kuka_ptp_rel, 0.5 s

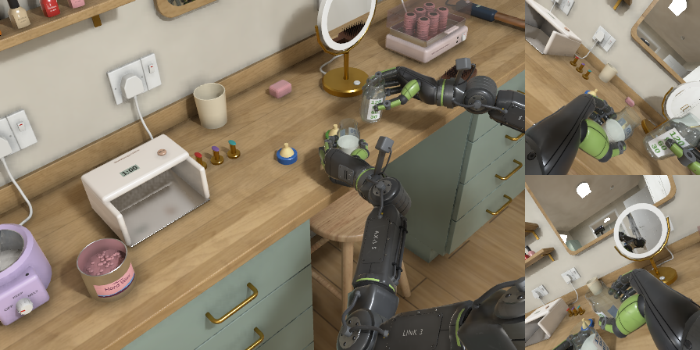R joints 33 40 -29 95 -127 21 -115, 632 -176 129, 44 85 -30, 90 -37 24, 43, tips 17 15 124, 21 72 125, 4 73 126, -13 71 122, -28 66 109. L joints 40 9 -57 87 -26 -45 146, 618 -79 59, 57 -79 -21, -81 -59 0, 43, tips 16 -16 125, 21 -74 126, 4 -74 126, -12 -73 121, -28 -67 109. Torso joints 320. Camera -47 652 820, 61 -45 -65, -64 -76 -8

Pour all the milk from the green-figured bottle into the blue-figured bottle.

R: PTP_REL {A1 -5.83, A2 1.28, A3 0.97, A4 -2.41, A5 3.41, A6 -1.87, A7 3.08}
R: GRIP(28.2)
L: PTP_REL {A1 0.00, A2 0.02, A3 0.03, A4 -0.03, A5 0.02, A6 0.05, A7 0.01}
L: GRIP(28.4)
